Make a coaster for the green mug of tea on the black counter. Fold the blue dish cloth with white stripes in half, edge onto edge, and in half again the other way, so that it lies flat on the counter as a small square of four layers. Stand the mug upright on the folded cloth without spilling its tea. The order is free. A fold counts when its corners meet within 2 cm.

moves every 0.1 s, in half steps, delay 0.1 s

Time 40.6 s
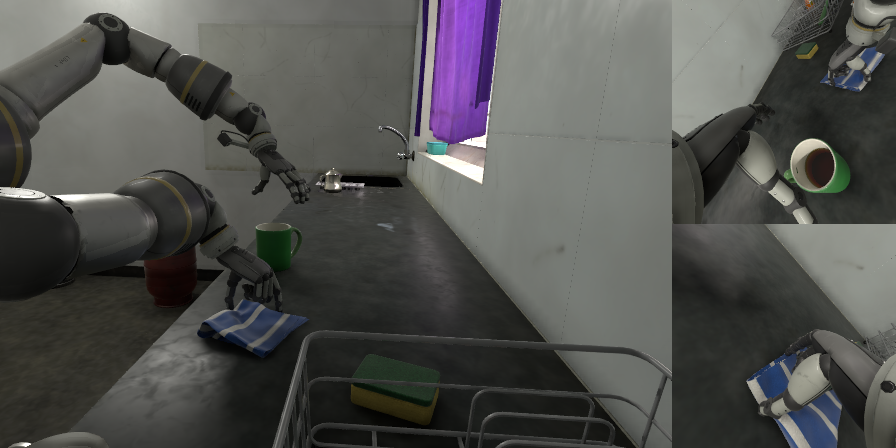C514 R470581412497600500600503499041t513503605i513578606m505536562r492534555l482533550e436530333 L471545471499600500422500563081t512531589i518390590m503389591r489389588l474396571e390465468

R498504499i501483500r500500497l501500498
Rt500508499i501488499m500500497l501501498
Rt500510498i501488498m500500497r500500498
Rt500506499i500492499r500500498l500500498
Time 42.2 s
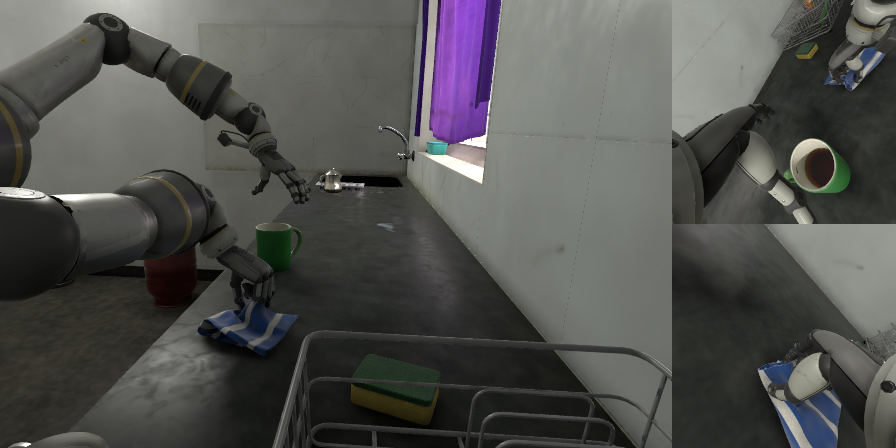C514 R470581412497600500600503499012t513521605i513555605m506536560r492534554l482533549e436530333 L471545471499600500422500563081t512531589i518390590m503389591r489389588l474396571e390465468

R500504500500502504500
R500506500500504507500t500499500
R496506500500502504500t500493501i500507502l500499500
R491506499500498500500t500480501i500519502m500500501l500499501
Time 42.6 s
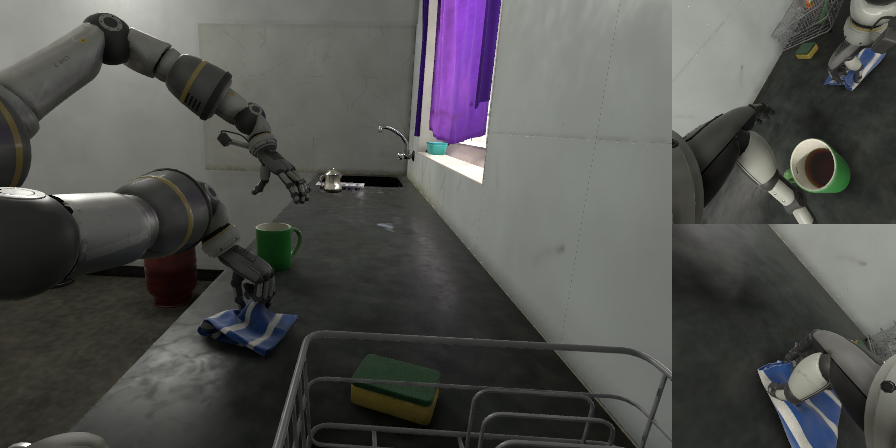C514 R470580412494600500600506498014t513520605i512557605m506536561r492533555l482533549e436530334 L471545471499600500422500563081t512531589i518390590m503389591r489389588l474396571e390465468

R489506498499496497500t500472499i499530499r500500501
R489508498499496497500t500476498i500528498
R488510497t500485497i501525494
R488506497500498500500i502515495
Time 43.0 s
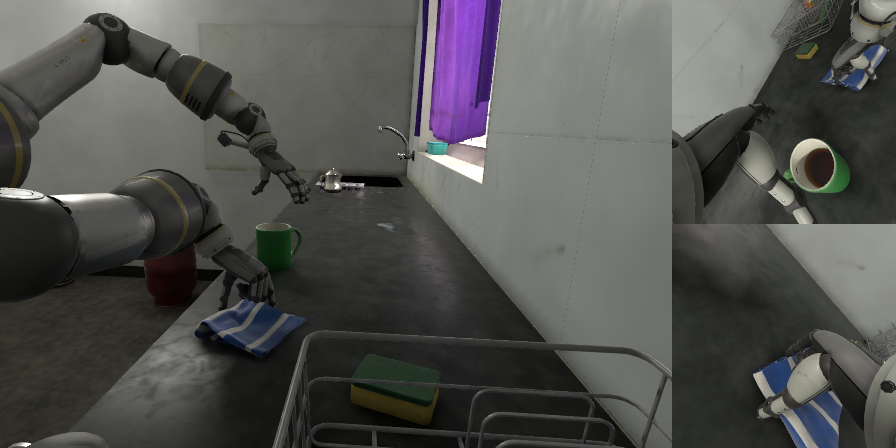C514 R467581412497600500600503500058t513492604i512588604m506536562r492533555l482532550e436530333 L471545471499600500422500562081t512531589i518390590m503389591r489389588l474396571e390465468

R487504499498498499500i502510496
R488500500t500499500i502504498
R488500500i500495502
R491500499501500498500i499493503
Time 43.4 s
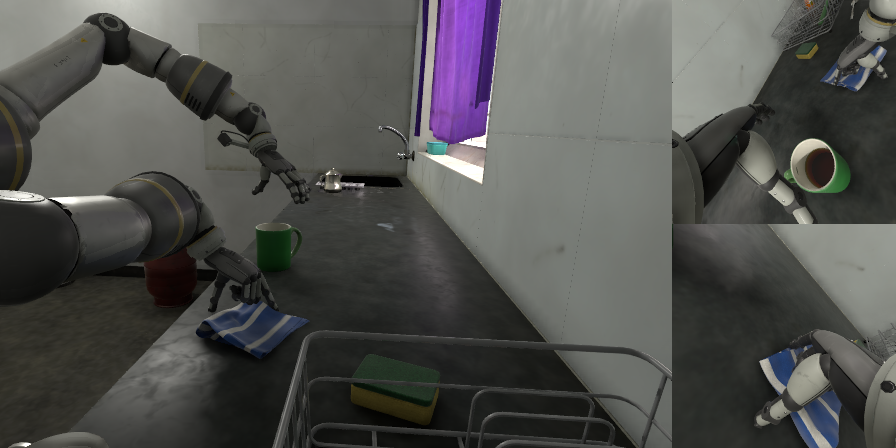C514 R464581412498600499600502501064t513489603i514594602m506536562r492533555l482532550e436530332 L471545471499600500422500563081t512531589i518390590m503389591r489389588l474396571e389465468

R495494501i499495502
R499488502
R501476503
R502466504e502490504
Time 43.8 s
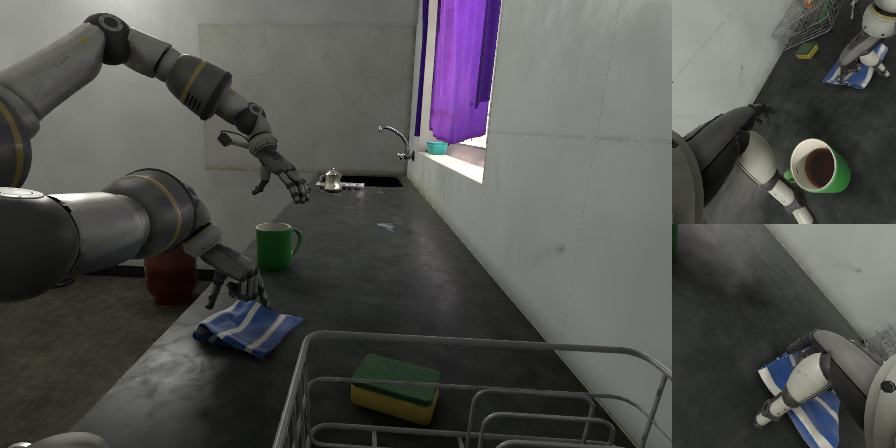C514 R464578412498600500600502501061t513489603i513588604m506536562r492533555l482532550e437529332 L471545471499600500422500563081t512531589i518390590m503389591r489389588l474396571e390465468

R501458503
R499458502
R499462502
R499470502
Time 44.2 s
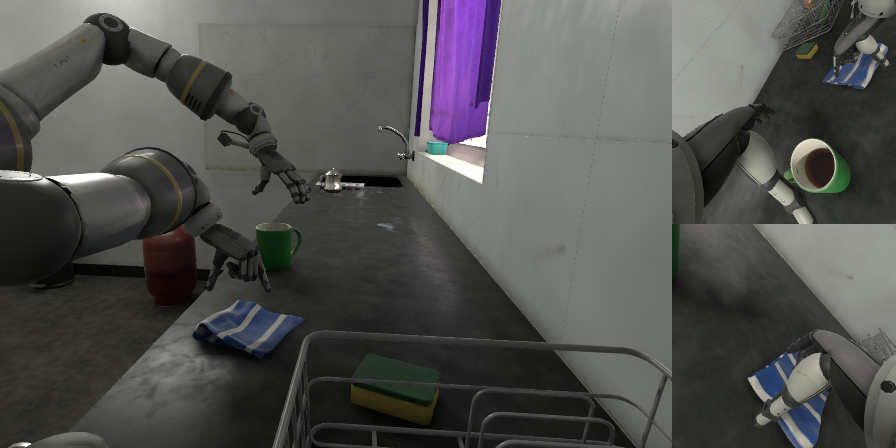C514 R464569412498600500600502501061t513489603i513588604m506536562r492533555l482532550e437525332 L471545471499600500422500563081t512531589i518390590m503389591r489389588l474396571e389465468

R500484500
hold
hold
hold
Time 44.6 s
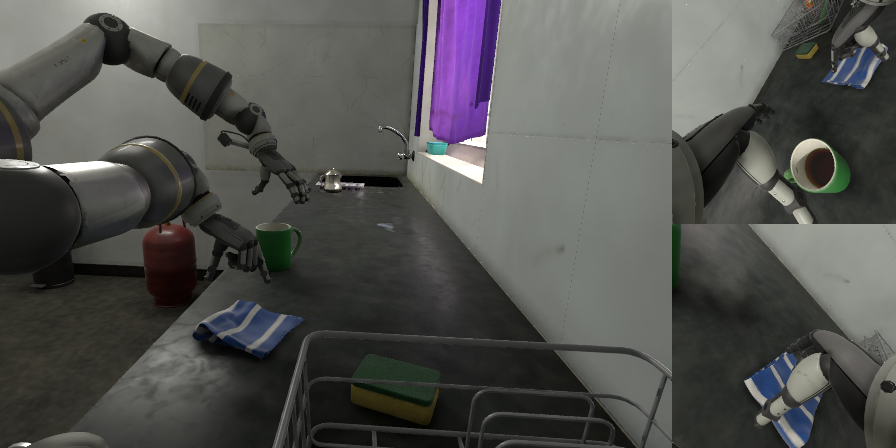C514 R464567412498600500600502501061t513489603i513588604m506536562r492533555l482532550e438524332 L471545471499600500422500563081t512531589i518390590m503389591r489389588l474396571e390465468

R503500476500510493500
R507500450498520485500
R510502436496524479500
R509502435497522477500
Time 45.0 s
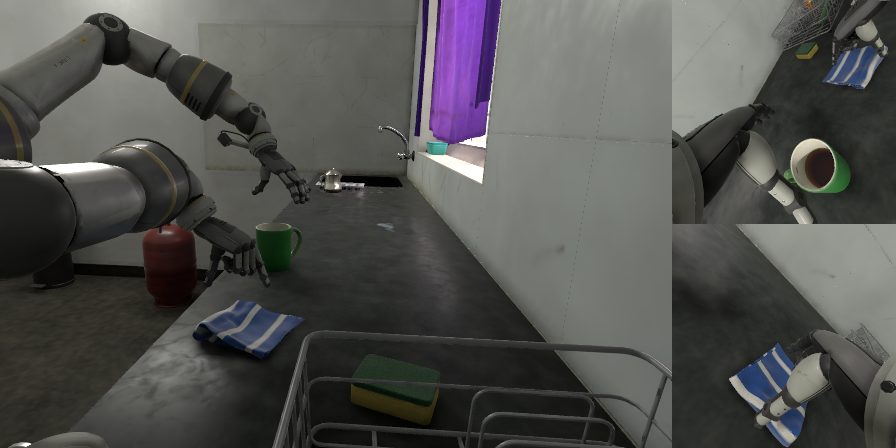C514 R465567404508600498599492489061t513489603i513588604m506536562r492533555l482532550e439523327 L471545471499600500422500563081t512531589i518390590m503389591r489389588l474396571e390465468

R507504439498520480500
R508504444498518485500e504508470
R507506457497512489500
R504508470
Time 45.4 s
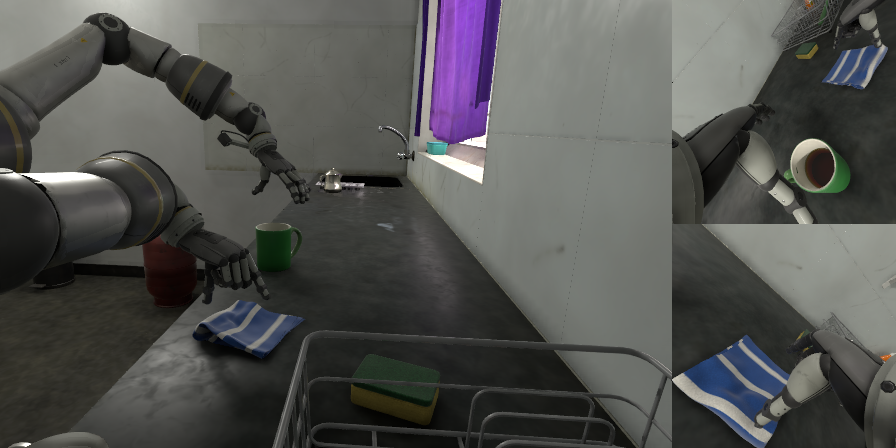C514 R468568392520598495595479477061t513489603i513588604m506536562r492533555l482532550e440524320 L471545471499600500422500563081t512531589i518390590m503389591r489389588l474396571e390465468

R503516479498502499500
R505524484
R502528492
R500526496
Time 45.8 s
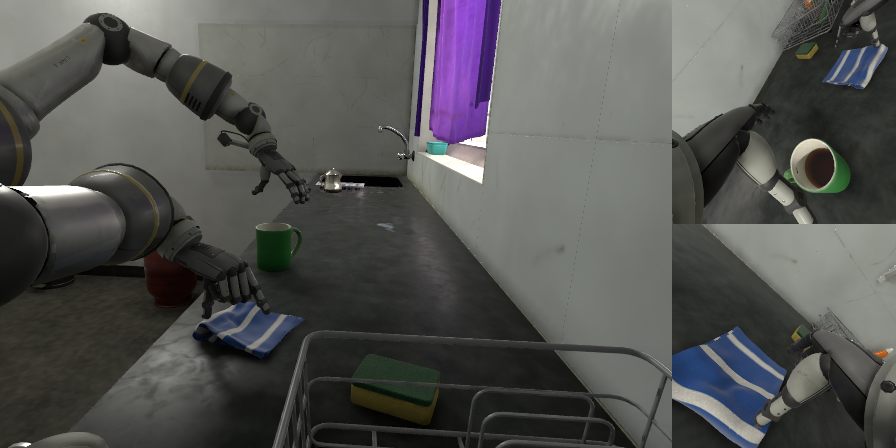C514 R468573388521598495595479477061t513489603i513588604m506536562r492533555l482532550e441526317 L471545471499600500422500563081t512531589i518390590m503389591r489389588l474396571e390465468

R499522497
R498518499
R497514501
R497508501
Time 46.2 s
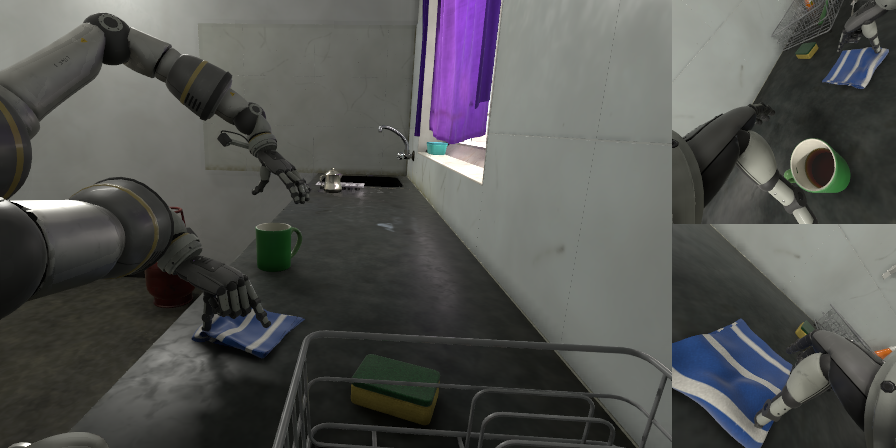C514 R468577388520598495595479477061t513489603i513588604m506536562r492533555l482532550e440528317 L471545471499600500422500563081t512531589i518390590m503389591r489389588l474396571e390465468

R499496502
R500484500
R498470499
R498460496502500501500
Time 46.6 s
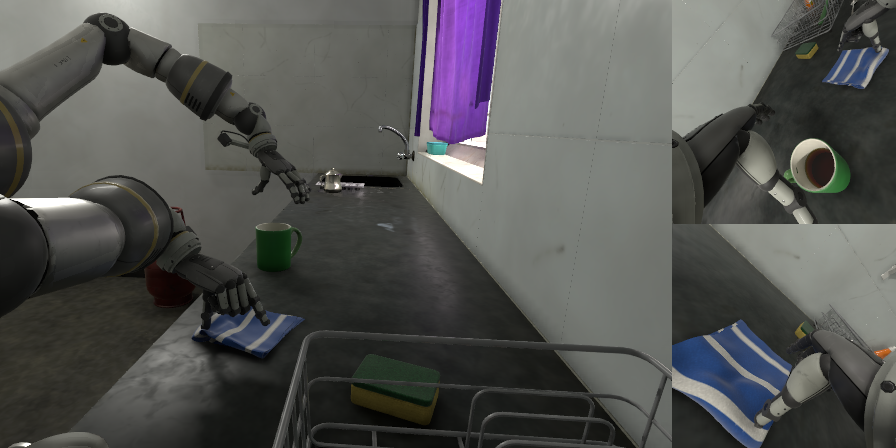C514 R468573388521598494595479477061t513489603i513588604m506536562r492533555l482532550e440526317 L471545471499600500422500563081t512531589i518390590m503389591r489389588l474396571e390465468

R494452487502500504500
R490444473501500505500
R483436455501500510500e506444452
R478430440502500513500e502412438
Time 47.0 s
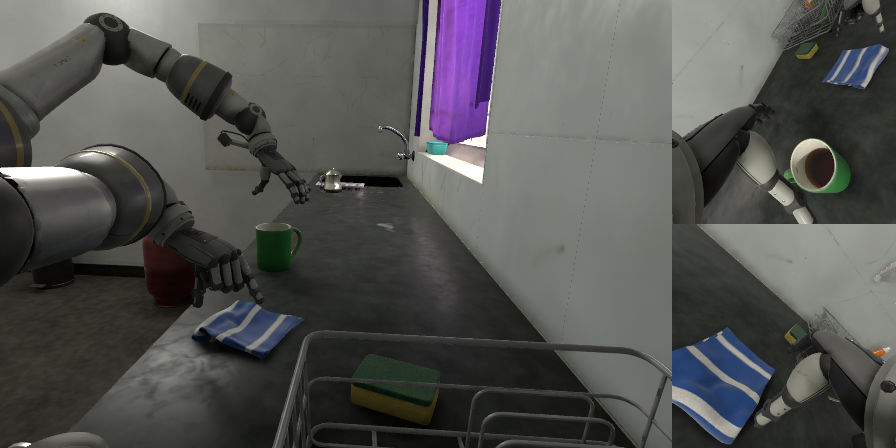C514 R465562382516599496596483477061t513489603i513588604m506536562r492533555l482532550e442518310 L471545471499600500422500563081t512531589i518390590m503389591r489389588l474396571e390465468

R475432433503500511500e495396431
R476436432503500511500e486398431
R477440430503500511500e479420427
R476440427503500511500e469428423
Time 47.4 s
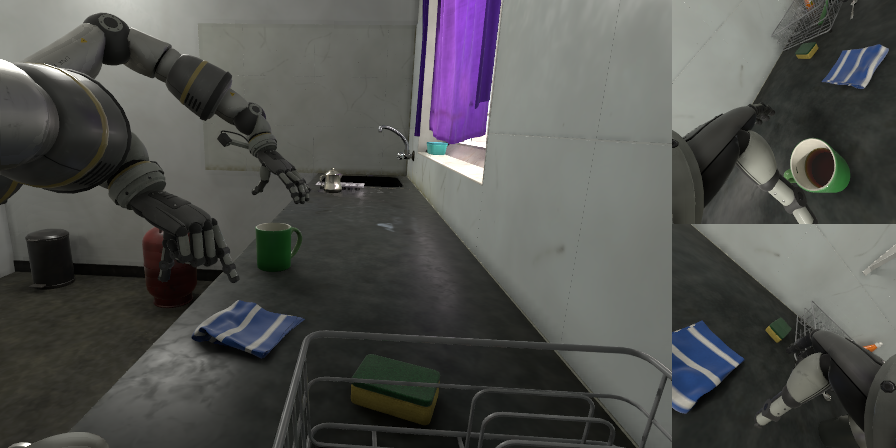C514 R460547367509600498597491476061t513489603i513588604m506536562r492533555l482532550e439498295 L471545471499600500422500563081t512531589i518390590m503389591r489389588l474396571e390465468

R475440425501500510500e466440421
R474444426502500508500e465460423
R479454434500500507500
R483458443500500507500
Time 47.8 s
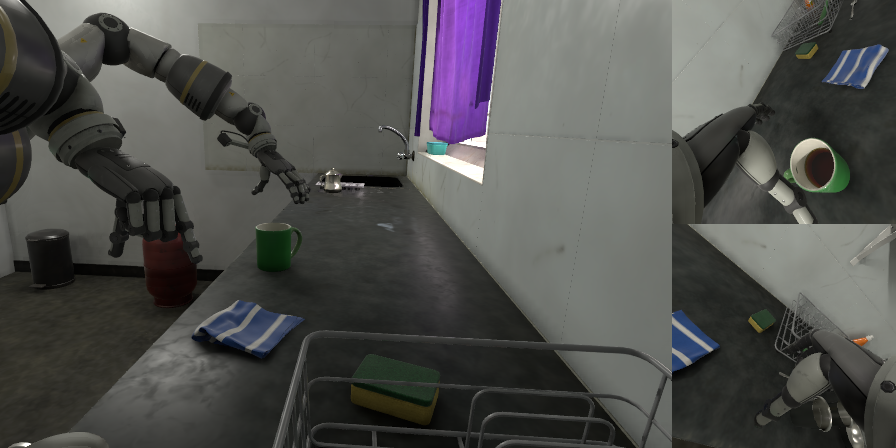C514 R455536352503600500597497476061t513489603i513588604m506536562r492533555l482532550e432488278 L471545471499600500422500563081t512531589i518390590m503389591r489389588l474396571e390466468

R484468457
R490480470
R497492486
hold
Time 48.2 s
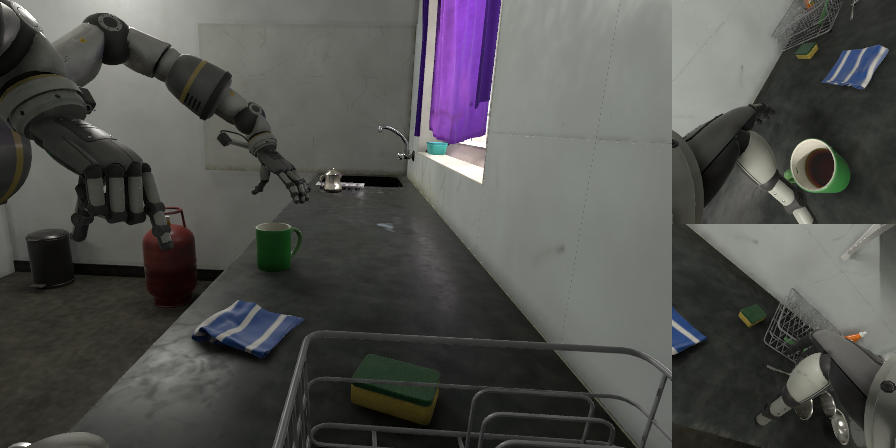C514 R452531345501600500597499477061t513489603i513588604m506536562r492533555l482532550e428487271 L471545471499600500422500563081t512531589i518390590m503389591r489389588l474396571e390465468

hold
hold
L498516499t500498503i500502501m500502501r500503503l500501501
L496536500t500496503i500504502r500507505l501504504
